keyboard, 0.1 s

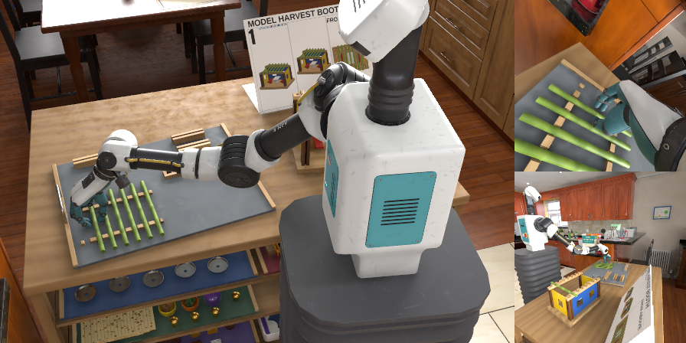R -440 1052 1081, 0 100 0, -93 0 -37, 17, tips 14 31 124, 23 63 125, 6 63 125, -10 40 66, -21 39 59. Base. Camera 1076, -1 64 77, 100 2 0

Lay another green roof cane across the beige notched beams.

-
